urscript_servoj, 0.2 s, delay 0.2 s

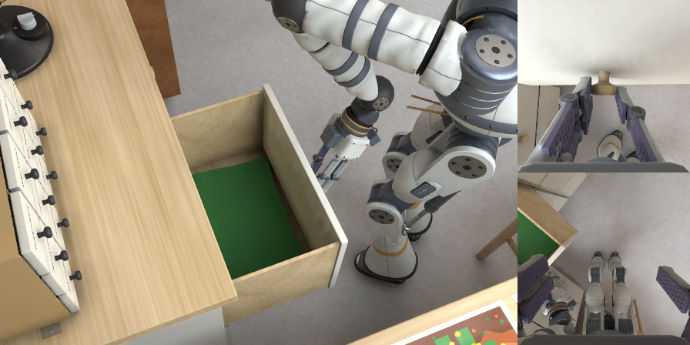R joints 120 3 81 71 113 90 -113, 405 30 963, 1 0 -100, 0 -100 0, 120. L joints 104 -2 18 134 50 67 13, 211 246 666, 27 45 -85, 71 -69 -14, 29. Torso joints 443. Camera 65 875 1739, 21 -47 -86, -91 -41 0
servoj([2.0857, 0.0501, 1.4079, 1.2449, 1.9794, 1.5682, -1.9804]) # right
rq_move(0) # right
servoj([1.8145, -0.0368, 0.3108, 2.3445, 0.8673, 1.1671, 0.2227]) # left
rq_move(194) # left
set_torso([0.443])

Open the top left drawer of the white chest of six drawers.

servoj([2.0825, 0.0517, 1.4067, 1.2458, 1.9789, 1.5658, -1.9814]) # right
servoj([1.7534, -0.1226, 0.4021, 2.3635, 0.9476, 1.2413, 0.2824]) # left
rq_move(215) # left
